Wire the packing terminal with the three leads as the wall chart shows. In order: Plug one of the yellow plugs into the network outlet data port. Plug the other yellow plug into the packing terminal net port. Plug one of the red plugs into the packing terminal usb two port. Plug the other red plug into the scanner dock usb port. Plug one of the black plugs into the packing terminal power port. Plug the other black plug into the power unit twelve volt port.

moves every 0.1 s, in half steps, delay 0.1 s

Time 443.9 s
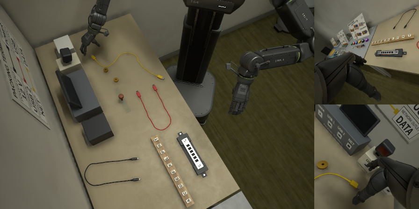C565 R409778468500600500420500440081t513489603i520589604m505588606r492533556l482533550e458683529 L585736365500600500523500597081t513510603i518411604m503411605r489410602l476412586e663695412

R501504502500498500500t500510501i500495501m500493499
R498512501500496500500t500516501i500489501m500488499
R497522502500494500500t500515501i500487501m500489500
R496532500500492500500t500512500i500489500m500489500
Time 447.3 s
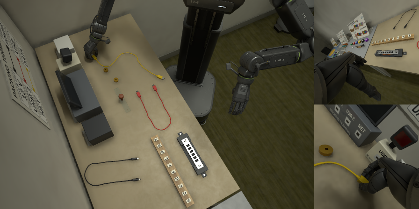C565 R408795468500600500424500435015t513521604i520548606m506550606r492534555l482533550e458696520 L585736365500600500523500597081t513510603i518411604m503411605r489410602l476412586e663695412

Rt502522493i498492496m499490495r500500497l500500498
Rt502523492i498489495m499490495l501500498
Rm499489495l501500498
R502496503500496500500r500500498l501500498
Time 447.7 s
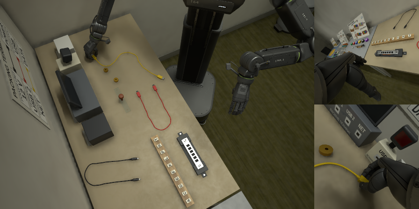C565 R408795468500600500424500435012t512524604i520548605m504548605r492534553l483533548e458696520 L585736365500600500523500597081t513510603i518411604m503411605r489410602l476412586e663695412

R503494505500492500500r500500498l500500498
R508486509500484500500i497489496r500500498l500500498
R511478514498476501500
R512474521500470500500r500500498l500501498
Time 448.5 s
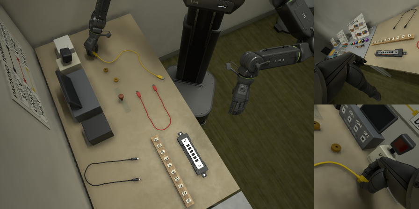C565 R410791472499600500442500419012t512524604i520548605m504548605r492533549l482534544e453687521 L585736365500600500523500597081t513510603i518411604m503411605r489410602l476412586e663695412

R511498526500456500500
R511498526500456500500
R511500526500456500500r500501499l500501499
R511500526500458500500
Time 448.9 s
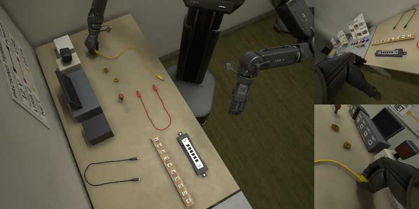C565 R412791476500600500462499407011t512524604i520548605m504548605r492534548l482535543e450684519 L585736365500600500523500597081t513510603i518411604m503411605r489410602l476412586e663695412

R508500525500458500500
R509502523500458500500
R508502521500456500500
R509506518502458499500
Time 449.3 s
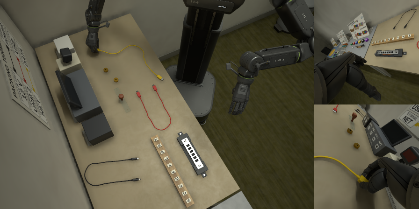C565 R413792480500600499487499401011t512524604i520548605m504548605r492535547l482535542e449685516 L585736365500600500523500597081t513510603i518411604m503411605r489410602l476412586e663695412

R507512515502460499500
R507516512500466500500
R506518510500472500500
R505516509500482500500
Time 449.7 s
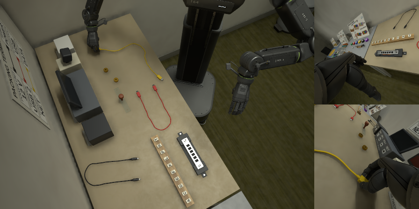C565 R414794482500600499505499400011t512524604i520548605m504548605r492535547l482535542e449689513 L585736365500600500523500597081t513510603i518411604m503411605r489410602l476412586e663695412

hold
hold
hold
R503500501500498500500
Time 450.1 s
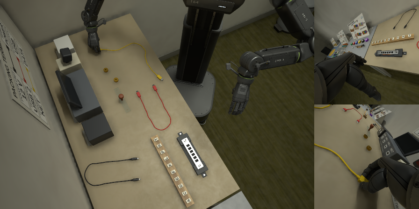C565 R414795482500600500511500401011t512524604i520548605m504548605r492535547l482535542e449691511 L585736365500600500523500597081t513510603i518411604m503411605r489410602l476412586e663695412

hold
hold
hold
Rt500511497i499494498m500495498
Rt500501500i500500501m500499500
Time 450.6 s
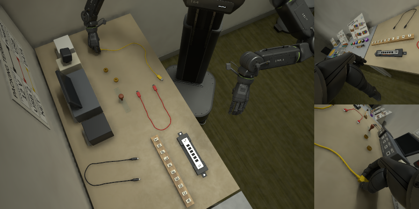C565 R414795482500600500512500401012t512524604i520548605m504548605r492535547l482535542e449691511 L585736365500600500523500597081t513510603i518411604m503411605r489410602l476412586e663695412

Rt500499500i500501500m500501500
Rt500499500i500502500m500502500
Rt500499499i500502499m500502499
Rt500498500i500503500m500503500
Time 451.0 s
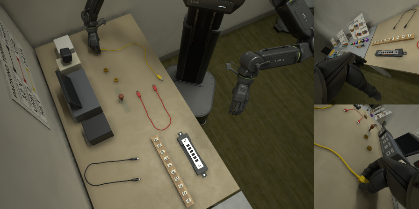C565 R414796482500600500512500401016t512521604i520550606m504550605r492535547l482535542e449691511 L585736365500600500523500597081t513510603i518411604m503411605r489410602l476412586e663695412

Rt500492500i500511500m500511500r500499503l500499503
Rt500490500i500513500m501513500l500499502
Rt500494500r500498504l500498505
Rt500499500m501505500r500500505l500500503
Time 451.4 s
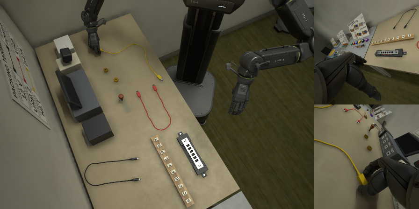C565 R414796482500600500512500401037t512513604i520563606m505562605r492534550l482534545e449691511 L585736365500600500523500597081t513510603i518411604m503411605r489410602l476412586e663695412

Rr500500504l500500503
Rr500500503l501499503
hold
hold
R501488502
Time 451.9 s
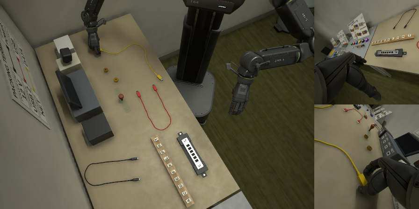C565 R414796482500600500512500401037t512514604i520564605m505564605r492533555l483533550e449691511 L585736365500600500523500597081t513510603i518411604m503411605r489410602l476412586e663695412

R502476503
R501460502
R502448503e486442523
R502448499500502500500
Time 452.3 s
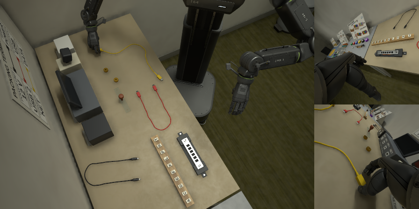C565 R414792483500600500512500401037t512514604i520564605m505564605r492533555l483533550e447685513 L585736365500600500523500597081t513510603i518411604m503411605r489410602l476412586e663695412

R502454499497504499500
R501462495497508499500
R501468490495514499500
R501472486493522500500
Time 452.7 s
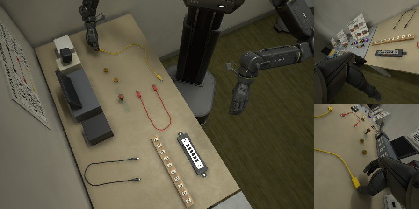C565 R414785482500600499509499400037t512514604i520564605m505564605r492533555l483533550e446678516 L585736365500600500523500597081t513510603i518411604m503411605r489410602l476412586e663695412

R501476483488528500500
R502480480487534501500
R502482480485538502500
R501482478485544502500
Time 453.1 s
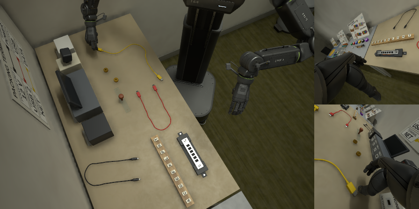C565 R414781479499600493492493401037t512514604i520564605m505564605r492533555l483533550e448676520 L585736365500600500523500597081t513510603i518411604m503411605r489410602l476412586e663695412

R501484478485546502500
R501486478485550502500
R503486477484550505500
R502488480487552506500
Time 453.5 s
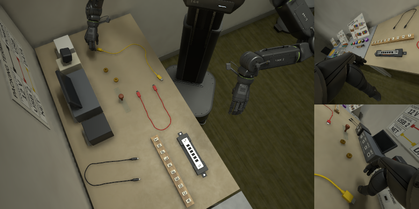C565 R413779475495599486467485407037t512514604i520564605m505564605r492533555l483533550e455679528 L585736365500600500523500597081t513510603i518411604m503411605r489410602l476412586e663695412

R502490480488552507500
R501490483491550505500
R502492487493548504500
R502492492495546503500
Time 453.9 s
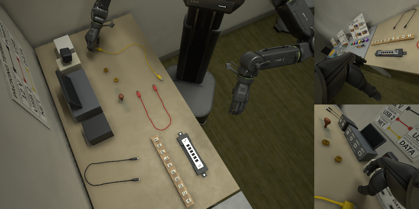C565 R413778472489598483446480418037t512514604i520564605m505564605r492533555l483533550e466686534 L585736365500600500523500597081t513510603i518411604m503411605r489410602l476412586e663695412

R504494495497544502500
R503494498497542502500
R503496501498542501500
R504496502498540501500
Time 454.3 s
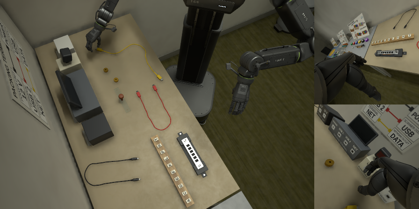C565 R413777471484597484429477434037t512514604i520564605m505564605r492533555l483533550e479696536 L585736365500600500523500597081t513510603i518411604m503411605r489410602l476412586e663695412

R504496502497540499500
R505496504497540499500
R503496505497540499500
R503498505497540499500
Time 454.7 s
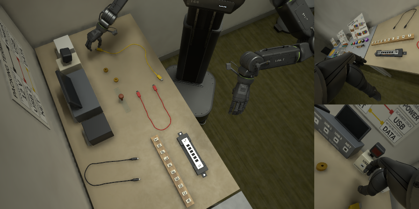C565 R413777471481597487416477451037t512514604i520564605m505564605r492533555l483533550e491706534 L585736365500600500523500597081t513510603i518411604m503411605r489410602l476412586e663695412

R503498505496542498500
R503498505496540498500
R506498506495540499500e558550453
R506498506496540500500
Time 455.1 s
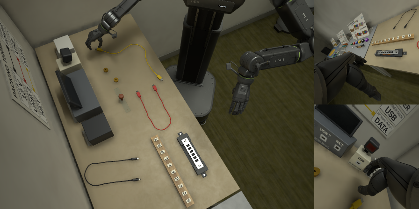C565 R414776472480597489407478471037t512514604i520564605m505564605r492533555l483533550e501715527 L585736365500600500523500597081t513510603i518411604m503411605r489410602l476412586e663695412

R504498507496540500500
R502498508496540500500
R504500507496540500500
R504500507496540500500
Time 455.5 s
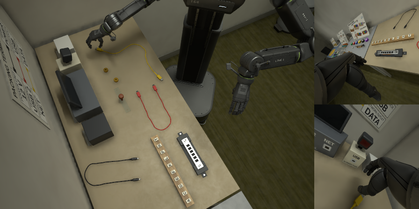C565 R414776473478597491403477492037t512514604i520564605m505564605r492533555l483533550e508721518 L585736365500600500523500597081t513510603i518411604m503411605r489410602l476412586e663695412

R504500507497542499500e533534435
R504500507497540499500e522526447
R501500506497540499500e512520458
R501500506497540499500e502514468
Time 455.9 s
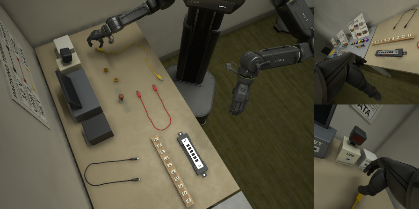C565 R415776474477597494403478514037t512514604i520564605m505564605r492533555l483533550e512726510 L585736365500600500523500597081t513510603i518411604m503411605r489410602l476412586e663695412

R501500506496540500500e493510474
R501502506496540500500e489508478
R501502506496540500500e484508482
R501502506497540499500e481506484
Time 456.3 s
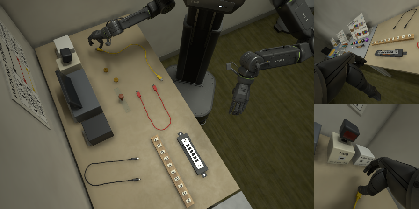C565 R415776475476597497409478534037t512514604i520564605m505564605r492533555l483533550e511727506 L585736365500600500523500597081t513510603i518411604m503411605r489410602l476412586e663695412

R501502506497540499500e478506483
R501502506496540498500
R500502507495540499500
R500502507495540499500
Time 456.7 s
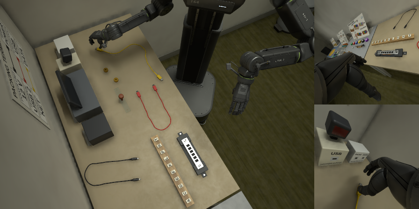C565 R415777476476597500418480554037t512514604i520564605m505564605r492533555l483533550e509729502 L585736365500600500523500597081t513510603i518411604m503411605r489410602l476412586e663695412

R501502509495540499500
R502504508495540499500
R502504508495540499500
R502506508495540499500
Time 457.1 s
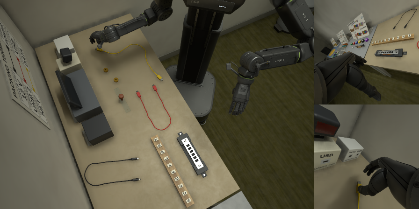C565 R415777477477597502433483572037t512514604i520564605m505564605r492533555l483533550e508731495 L585736365500600500523500597081t513510603i518411604m503411605r489410602l476412586e663695412

R503506510495540499500
R502506511493540500500e493508439
R503508510493540500500
R502506508493540500500
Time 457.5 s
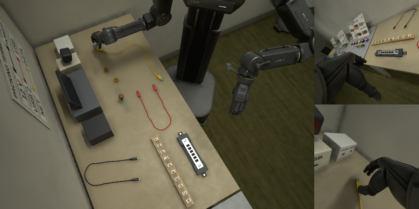C565 R415778478478597503448486584037t512514604i520564605m505564605r492533555l483533550e507732487 L585736365500600500523500597081t513510603i518411604m503411605r489410602l476412586e663695412

R502506508493540500500e486504443
R501506509493540500500e487502433
R502506508493540500500e488500423
R502506508494542501500e486496419
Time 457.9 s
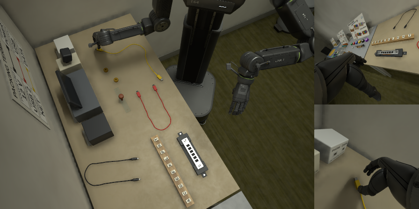C565 R415779480479598504470490595037t512514604i520564605m505564605r492533555l483533550e505732477 L585736365500600500523500597081t513510603i518411604m503411605r489410602l476412586e663695412

R504506507494542501500e485492420
R504506507492540502500e482488424
R502506508492540502500e478486429
R502506508492540502500e474484434
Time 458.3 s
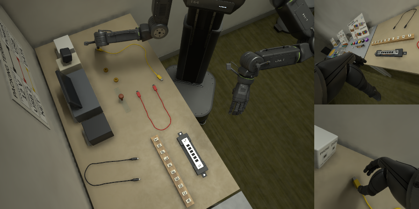C565 R416780480479598504489493599037t512514604i520564605m505564605r492533555l483533550e503731465 L585736365500600500523500597081t513510603i518411604m503411605r489410602l476412586e663695412

R502506508495540503500e472482438
R502506508495540503500e469480441
R502506508495540503500e467478445
R504506507495538503500e467478450
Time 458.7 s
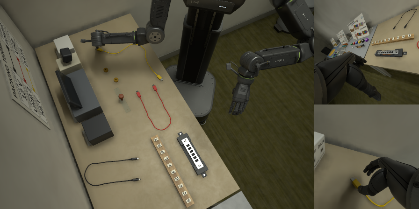C565 R416781482478597505510497599037t512514604i520564605m505564605r492533555l483533550e498728456 L585736365500600500523500597081t513510603i518411604m503411605r489410602l476412586e663695412

R504504507496536505500e468476454
R503502505498530504500
R502502503499522503500e477482470
R502502503498514501500
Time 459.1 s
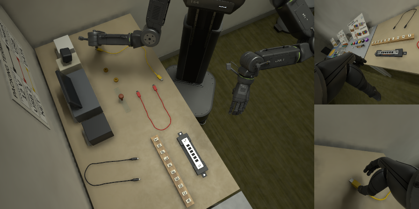C565 R417782483477597508530500595037t512514604i520564605m505564605r492533555l483533550e494725450 L585736365500600500523500597081t513510603i518411604m503411605r489410602l476412586e663695412

hold
hold
hold
R499498503
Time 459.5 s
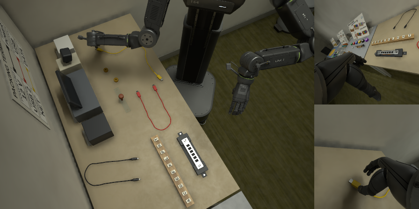C565 R417782483477597508533500594037t512514604i520564605m505564605r492533555l483533550e493724448 L585736365500600500523500597081t513510603i518411604m503411605r489410602l476412586e663695412

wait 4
R499500503
hold
hold
hold
R501508502
R501518502500502500500e490496492
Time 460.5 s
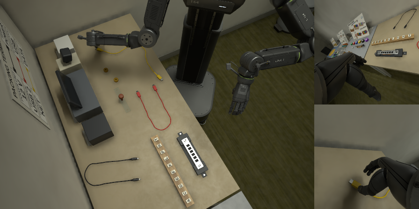C565 R416782483477597508533500594037t512514604i520564605m505564605r492533555l483533550e493724449 L585736365500600500523500597081t513510603i518411604m503411605r489410602l476412586e663695412

R499534503e482492490
R497546502500504500500e474488488
R494554501e469486491
R494554501500504500500e465488496
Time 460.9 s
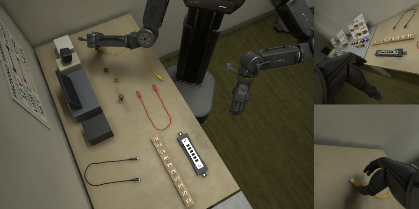C565 R416788483477597508534500594037t512514604i520564605m505564605r492533555l483533550e489723447 L585736365500600500523500597081t513510603i518411604m503411605r489410602l476412586e663695412

R497548502
R498536501e475492501
R501522502
hold
